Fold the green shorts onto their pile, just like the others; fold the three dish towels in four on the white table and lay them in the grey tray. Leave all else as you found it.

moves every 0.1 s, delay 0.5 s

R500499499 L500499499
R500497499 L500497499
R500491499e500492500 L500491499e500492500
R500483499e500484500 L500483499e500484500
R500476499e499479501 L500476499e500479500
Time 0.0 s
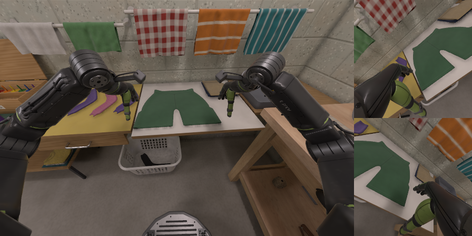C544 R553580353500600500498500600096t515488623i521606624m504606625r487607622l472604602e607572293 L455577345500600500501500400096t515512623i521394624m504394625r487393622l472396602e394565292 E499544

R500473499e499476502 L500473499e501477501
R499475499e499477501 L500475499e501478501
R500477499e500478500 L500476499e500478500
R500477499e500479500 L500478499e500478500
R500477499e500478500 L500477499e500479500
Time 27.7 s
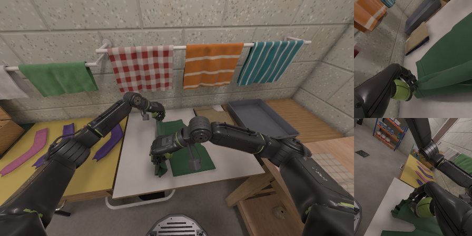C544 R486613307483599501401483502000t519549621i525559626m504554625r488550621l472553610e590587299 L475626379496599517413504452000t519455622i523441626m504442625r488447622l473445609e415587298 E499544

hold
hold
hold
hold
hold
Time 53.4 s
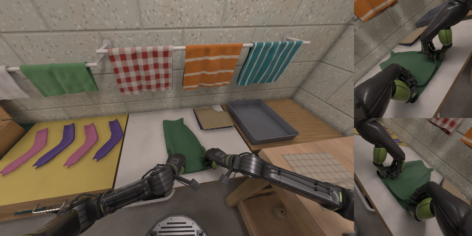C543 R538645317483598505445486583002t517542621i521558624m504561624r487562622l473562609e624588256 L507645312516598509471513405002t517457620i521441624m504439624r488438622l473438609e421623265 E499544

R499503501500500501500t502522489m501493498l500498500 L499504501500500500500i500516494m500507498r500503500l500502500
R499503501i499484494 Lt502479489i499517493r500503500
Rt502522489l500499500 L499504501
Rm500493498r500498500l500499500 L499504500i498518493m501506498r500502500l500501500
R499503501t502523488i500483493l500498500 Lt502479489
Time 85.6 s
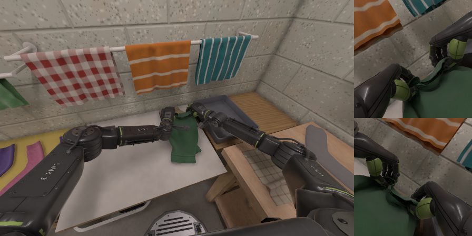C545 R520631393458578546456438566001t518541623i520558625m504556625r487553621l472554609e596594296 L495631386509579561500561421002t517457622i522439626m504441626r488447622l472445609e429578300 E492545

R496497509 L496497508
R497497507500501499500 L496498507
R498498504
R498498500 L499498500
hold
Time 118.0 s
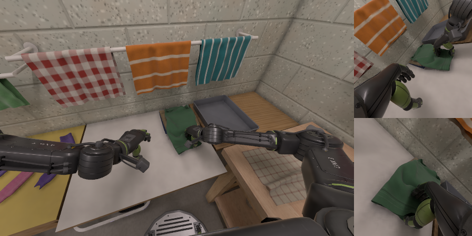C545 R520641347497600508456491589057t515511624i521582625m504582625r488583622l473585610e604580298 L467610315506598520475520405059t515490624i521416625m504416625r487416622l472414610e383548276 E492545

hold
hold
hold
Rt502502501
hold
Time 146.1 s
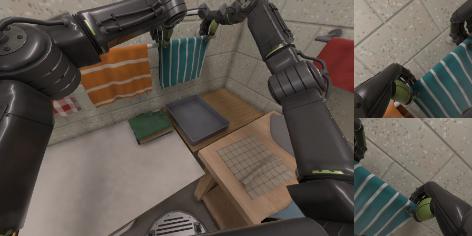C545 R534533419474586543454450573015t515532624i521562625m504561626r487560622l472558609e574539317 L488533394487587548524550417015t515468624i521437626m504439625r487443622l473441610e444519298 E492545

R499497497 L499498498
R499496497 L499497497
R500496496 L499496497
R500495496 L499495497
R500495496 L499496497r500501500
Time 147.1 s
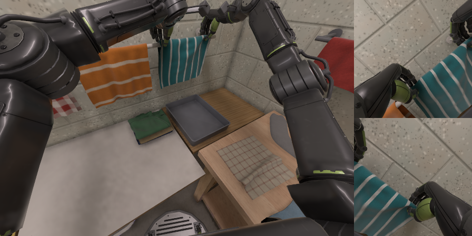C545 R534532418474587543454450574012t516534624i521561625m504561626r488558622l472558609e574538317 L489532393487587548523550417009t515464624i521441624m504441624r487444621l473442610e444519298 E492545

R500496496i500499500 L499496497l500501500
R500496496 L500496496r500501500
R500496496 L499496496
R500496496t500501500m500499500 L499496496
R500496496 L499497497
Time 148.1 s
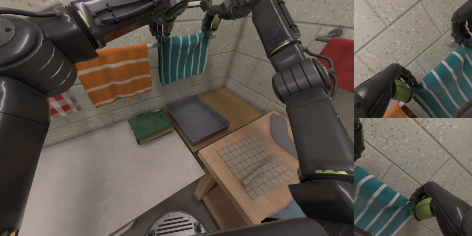C545 R535529417474587543455450574001t516541622i521558624m504557624r488557621l472557609e575537316 L489529391487587548523550417001t516459622i521443624m504443624r487446621l473444610e444517297 E492545

Rm500498500l500499500
Rt500502499i500497499
Rt500503499l500498500
Rm500498499
hold
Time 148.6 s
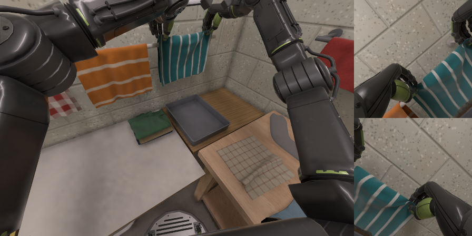C545 R535528416474587543455450574000t516542622i521558625m504556625r488557621l472556609e575536316 L489528391487587548523550417000t516459622i521444624m504443624r487446621l473444610e444517297 E492545

hold
hold
hold
hold
hold
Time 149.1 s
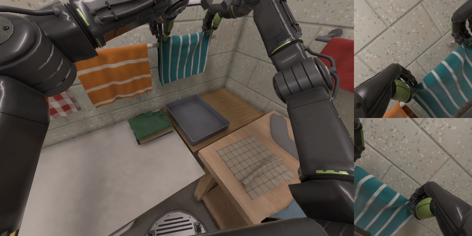C545 R535528417474587543455450574000t516542623i521557625m504556625r488557621l472554609e575536316 L489528391487587548523550417000t516459622i521444624m504443624r487446621l473444610e444517297 E492545

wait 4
R502494492t500505498i500496499m501498499r500499500 L502495493t500497500i499502500m500501500
R505490486t501510497i500494498m501496499 L504490487t501492497i499505498m500502499
R507487482t501511496i500493498r500498499e516496494 L506487483t501490497i499506498m500503499l500501500
R507488481t501511496e516498493 L507487481m500503499r500501500
R508488480t501512496m500495498 L507489481i500507498
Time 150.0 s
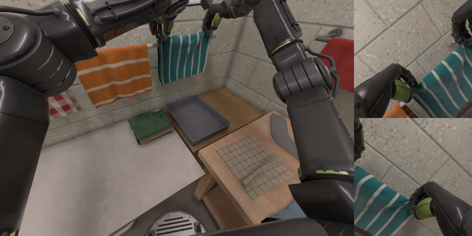C545 R535528417474587543455450574000t516542623i521558625m504556625r488557621l472554609e575536316 L489528391487587548523550417000t516459622i521444624m504443624r487446621l473444610e444517297 E492545

R508490479i499492497 L507490481500501500500t501491496m500503499l500501500
R508491478l500499500 L508492480t501490496r500501500e501492495
R508494477m500494498 L509494478e501491494
R510497475t501512495 L509496476
R511498474i500491497 L509498475500501500500i500508497r500501500l500501500
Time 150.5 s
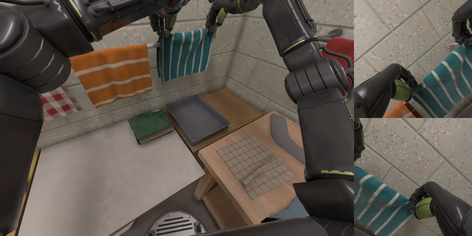C545 R538524411474586543455450574000t516542623i521557625m504556625r488556621l472554609e582536313 L492524385487587548523550417000t515457622i520443624m504444624r487446621l472445610e444514295 E492545

R510500473500500501500 L510500474501502500500
R509502471t501513495l500499500 L509502473501502500500
R510503469501500501500 L508503471501503500500
R509503469 L508504470501503501500e494494495
R509504470 L507505471501504501500
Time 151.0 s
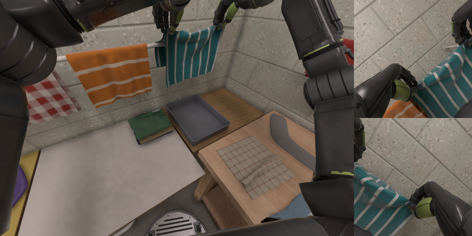C545 R543521399474586543455450574000t516543623i521558625m504555626r488555620l472553609e593538309 L497521375487587548523550417000t515457622i521444625m504445624r487448621l472446610e443509292 E492545

R508505470501499500500 L506506472501504500500
R507507472 L505508474500504500500
R505509473500500500500e519506479 L503511476500503500500
R504514472499501500500 L502516477499503500500
R504518471498501500500 L501521476499504500500
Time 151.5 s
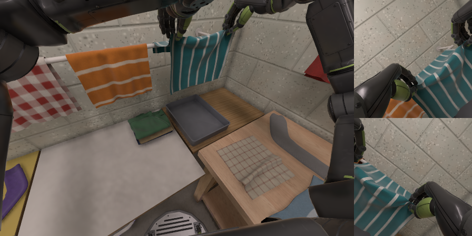C545 R549522385473585545456448573000t516543623i521558625m504555626r488555620l473552609e606544300 L502522361489585551518552417000t515457622i522444625m504445624r487448621l472446610e439507290 E492545

R502521472498501500500 L499523477498504500500e492504502
R499523474498502499500 L496525480498503500500e491504502
R496523479 L493524484498502499500
R493523484498501499500 L490523488498502499500
R490521489498500499500 L488520492497502500500
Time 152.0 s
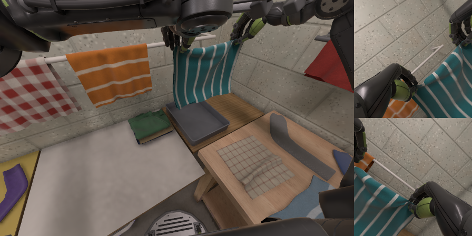C545 R553527370473585546456447573000t516543623i521558625m504555626r488555620l473552609e617548289 L505528348492585552513553416000t515457622i522444625m504445624r487448621l472446610e435506290 E492545

R487519492498500499500 L486518493497502500500
R485518492497500499500 L485518493497501500500
R483517491497499498500 L483516493497501500500
R482516491497499498500 L482516493497501500500
R481515491497500498500 L482515493497501500500e483506497
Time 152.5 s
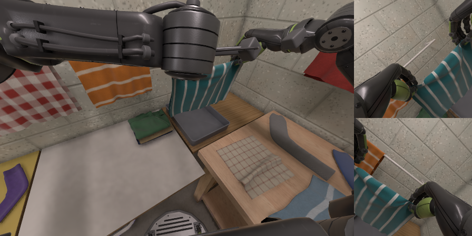C545 R553539359475586544458449575000t516543623i521558625m504555626r488555620l473552609e624552279 L504540339495586551509551414000t515457622i522444625m504445624r487448621l472446610e429510291 E492545

R481514491497500498500 L481514494496500500500
R481514491497500498500 L481513495496500500500
R481513492497500498500 L481512496496501500500
R481512492497500498500 L481511496497501500500
R482511492498500498500 L481510497497500500500
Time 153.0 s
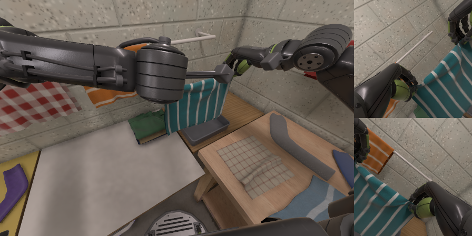C545 R545551354477589540456454577000t516543623i521558625m504555626r488555620l473552609e624553279 L495552335497589546506546411000t515457622i522444625m504445624r487448621l472446610e421515292 E492545

R484509492498500498500 L483509498497500499500
R490505495 L490505498
hold
hold
hold
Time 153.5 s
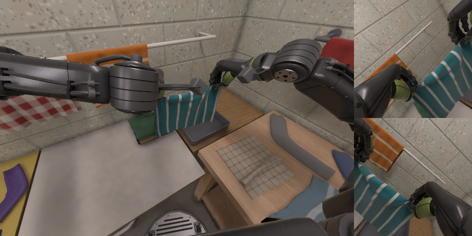C545 R536559350480592535455460580000t516543623i521558625m504555626r488555620l473552609e620555286 L486559333498592540505540408000t515457622i522444625m504445624r487448621l472446610e411519290 E492545

hold
hold
L498499499
hold
hold
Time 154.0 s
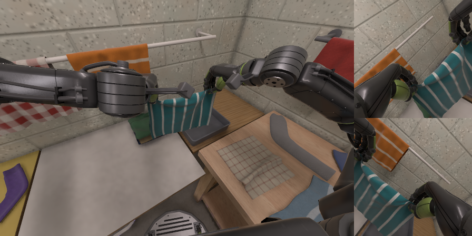C545 R532562348482593533455462581000t516543623i521558625m504555626r488555620l473552609e618555289 L482562332499593537505538407000t515457622i522444625m504445624r487448621l472446610e407522288 E492545

hold
hold
hold
hold
hold
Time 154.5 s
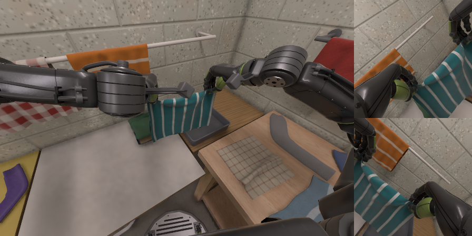C545 R532562349482593533454462581000t516543623i521558625m504555626r488555620l473552609e618555289 L482562333498593537505538407000t515457622i522444625m504445624r487448621l472446610e406522288 E492545

hold
hold
hold
hold
hold
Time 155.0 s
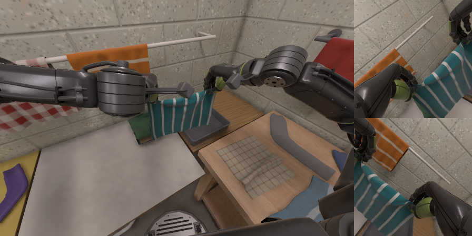C545 R532562349482593533454462581000t516543623i521558625m504555626r488555620l473552609e618555289 L482562333498593537505537407000t515457622i522444625m504445624r487448621l472446610e406522288 E492545

hold
hold
hold
hold
hold
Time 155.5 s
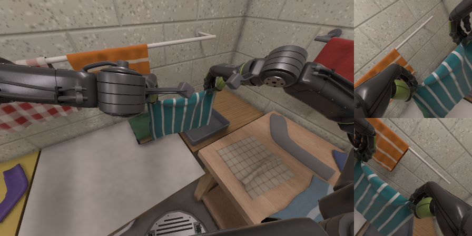C545 R532562349482593533454462581000t516543623i521558625m504555626r488555620l473552609e618555289 L482562333498593537505537407000t515457622i522444625m504445624r487448621l472446610e406522288 E492545

hold
hold
hold
hold
hold
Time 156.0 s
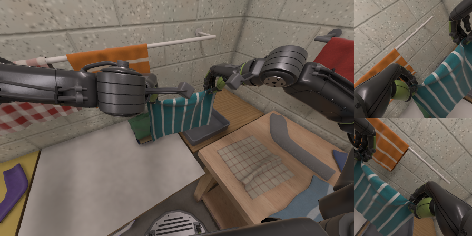C545 R532562349482593533454462581000t516543623i521558625m504555626r488555620l473552609e618555289 L482562333498593537505538407000t515457622i522444625m504445624r487448621l472446610e406522288 E492545

B499500502
B494504512
B484510529
R497497496500500500500 B475515546
B470518556
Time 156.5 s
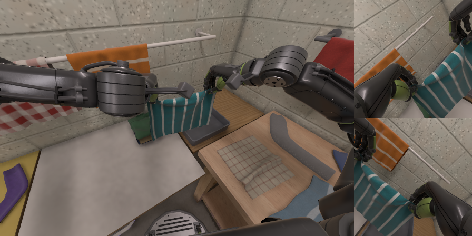C545 R532562349482593533454462581000t516543623i521558625m504555626r488555620l473552609e618555289 L482562333498593537505538407000t515457622i522444625m504445624r487448621l472446610e406522288 E492545

B469518556
R500499499 B474515547
B483510531
hold
hold
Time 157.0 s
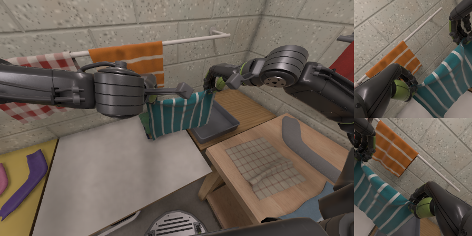C545 R531562347482593532455463581000t516543623i521558625m504555626r488555620l473552609e617555287 L481562332498593537505537407000t515457622i522444625m504445624r487448621l472446610e404522286 E492545

hold
hold
hold
hold
hold
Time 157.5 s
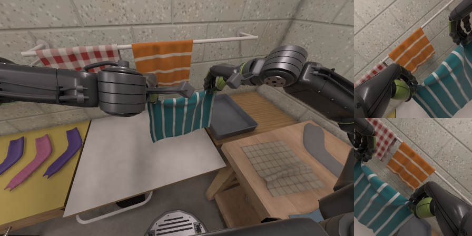C544 R532561349482593533455462581000t516543623i521558625m504555626r488555620l473552609e619555290 L482561333499593538505538408000t515457622i522444625m504445624r487448621l472446610e407522290 E492545

hold
hold
hold
hold
hold
